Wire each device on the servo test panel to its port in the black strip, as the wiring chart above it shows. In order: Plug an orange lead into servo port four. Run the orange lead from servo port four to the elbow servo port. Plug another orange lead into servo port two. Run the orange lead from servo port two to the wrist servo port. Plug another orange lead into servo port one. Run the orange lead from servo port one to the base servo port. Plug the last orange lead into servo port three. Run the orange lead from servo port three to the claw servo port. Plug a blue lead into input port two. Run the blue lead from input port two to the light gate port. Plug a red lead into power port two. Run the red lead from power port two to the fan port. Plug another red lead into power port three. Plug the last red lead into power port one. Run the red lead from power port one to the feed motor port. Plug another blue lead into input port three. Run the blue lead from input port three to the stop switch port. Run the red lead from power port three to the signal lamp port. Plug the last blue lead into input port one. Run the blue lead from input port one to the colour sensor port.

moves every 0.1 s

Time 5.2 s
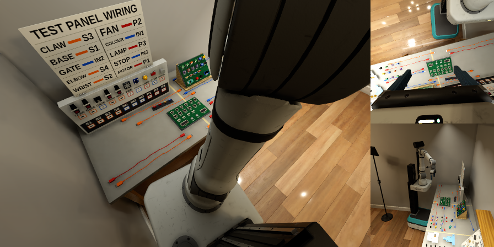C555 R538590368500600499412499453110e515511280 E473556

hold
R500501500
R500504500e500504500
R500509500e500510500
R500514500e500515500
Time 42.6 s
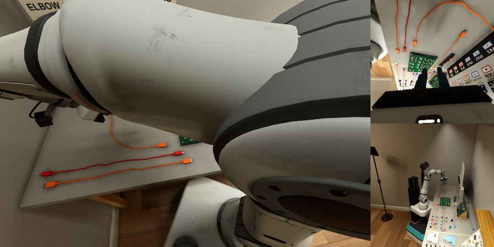C555 R460582318549580536443498582025e516516264 E521556

R517518484499520499500
R515523485499519499500
R514528487499519499500
R513535488499519499500
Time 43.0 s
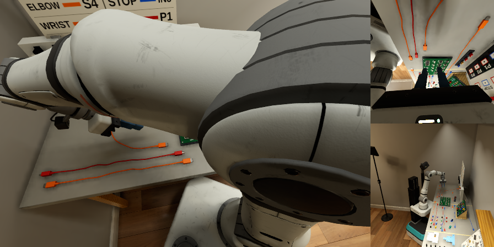C555 R467592313558579520468499595025e515517265 E521556

R513540489499518499500
R509536492499513499500
R505528496499507500500
R501515498
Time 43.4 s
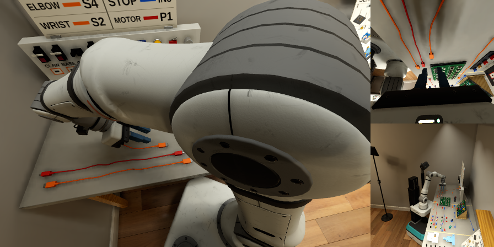C555 R470606310561579510484500599025e511519269 E521556

hold
hold
hold
hold
R509509501
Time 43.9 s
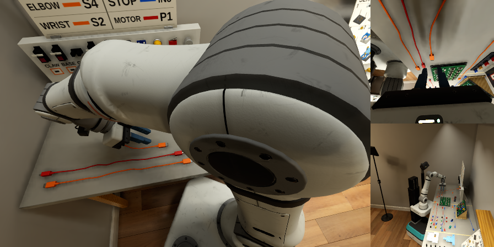C555 R470606310561579510483500599025e510519269 E521556

R517519503501499500500
R521526504
R519527503
R513528501
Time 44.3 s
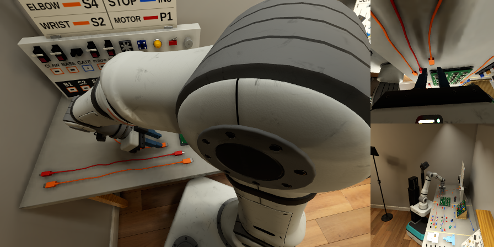C555 R478617311561579511483500598025e511519269 E521556

R506526500
R501520500
R500511500
R500505500
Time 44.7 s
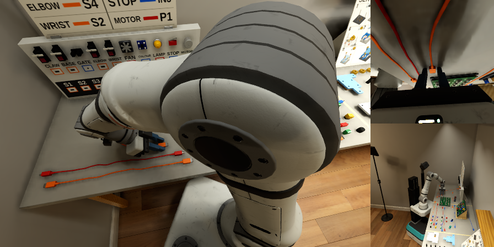C555 R478623311561579511483500598025e509520271 E521556

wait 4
R500502500
R500500500
hold
hold
R500500500500500500475
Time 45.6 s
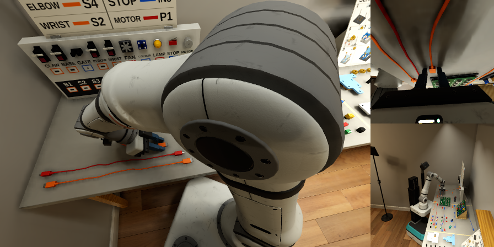C555 R479623311561579511483500598025e509520271 E521556

hold
hold
hold
hold
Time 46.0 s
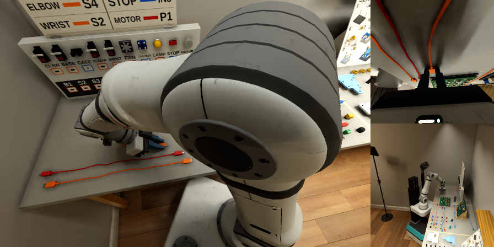C555 R479623311561579511483500598015e509520271 E521556

hold
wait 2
R499487501500499500500
R497473502500498500500
R493459504500493501500
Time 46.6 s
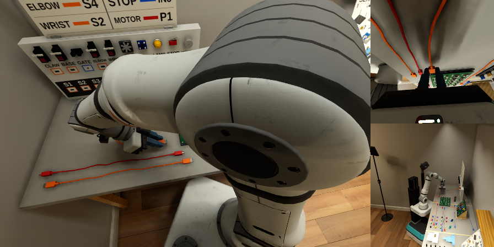C555 R478616311560579512480500598015e511519270 E521556

R487453508500489500500
R482455510500485500500
R479463512500482499500
R479470513500480499500
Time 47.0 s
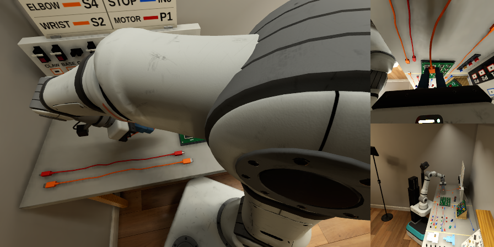C555 R470599316556579525459500591015e516517266 E521556

R478476514501480500500
R478479514501481500500
R477481514500481500500
R477482514500480500500
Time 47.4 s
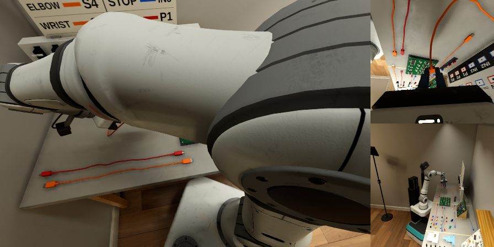C555 R461590321547579539435500576015e516517265 E521556

R477483515500480500500
R477485516500480500500
R476487517500480500500
R475490519500480500500
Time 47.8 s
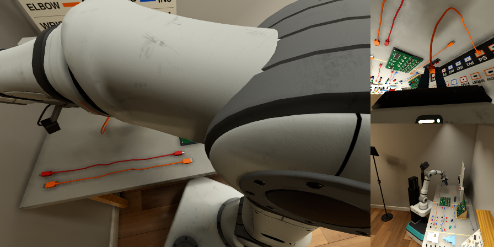C555 R451584328534579551416501555015e515517264 E521556

R475492522501481500500
R475496525501481501500
R476497527500480501500
R476499529500480500500
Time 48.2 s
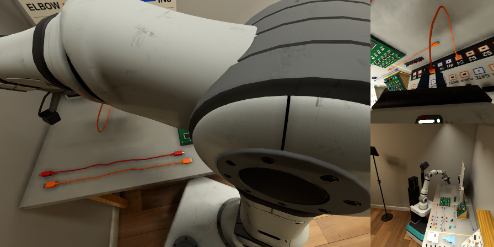C555 R441583338518579558405500530015e513518267 E521556

R475501531501480500500
R475502532501480500500
R476502533500480501500
R475504536500480501500
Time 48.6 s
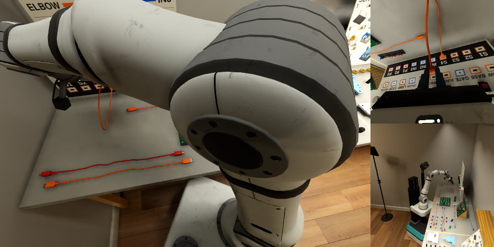C555 R432583350504579561400500506015e510520271 E521556

R476505539500481501500
R479506537501485500500
R484507532501489500500
R490507523500494501500
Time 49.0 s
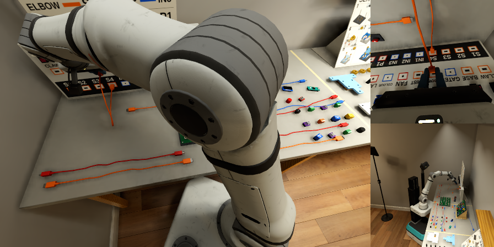C555 R423587366490579560402500483015e506524279 E521556

R495505517500497501500
R498502508
hold
hold
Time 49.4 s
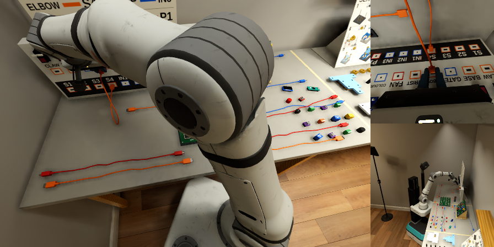C555 R422588369488579560402500481015e504525281 E521556

hold
hold
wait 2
R500500502500500499500
R499500503499500499500
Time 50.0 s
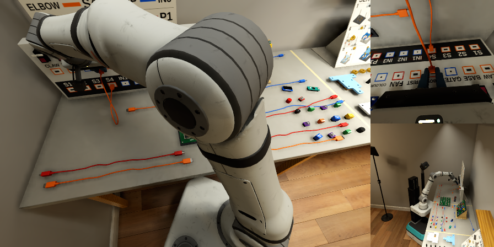C555 R422587369489579560402500481015e504525281 E521556

R498502504
R499502505
R499502505
R499500506
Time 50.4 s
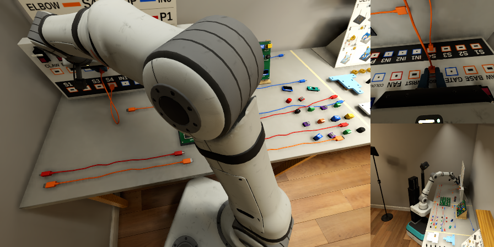C555 R421588371489580559402500481015e503526283 E521556

R499500506
R499500506
R499500507
R498500509
